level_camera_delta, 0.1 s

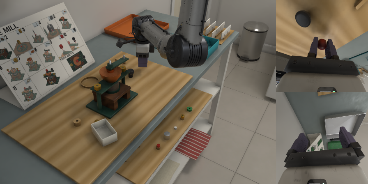R -496 301 600, 0 100 0, 85 0 -53, 94. L 20 616 1033, 0 100 -1, 9 1 100, 25. Base. Camera 1526, 0 60 80, 100 0 0

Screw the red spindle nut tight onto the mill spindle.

L500495499500499500489 B500500500
